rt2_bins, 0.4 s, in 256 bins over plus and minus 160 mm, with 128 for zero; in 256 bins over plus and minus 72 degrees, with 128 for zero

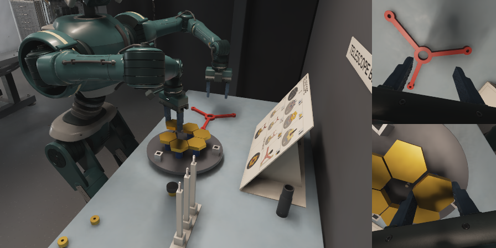R 309 19 904, 2 -1 -100, -87 49 -2, 57. L 398 319 911, 0 0 -100, 98 18 0, 69. Base. Camera 622 -753 1382, -28 82 -50, 94 33 1

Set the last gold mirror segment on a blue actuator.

0 129 127 121 128 128 128 146 128 128 128 128 128 128 95 128 128 128
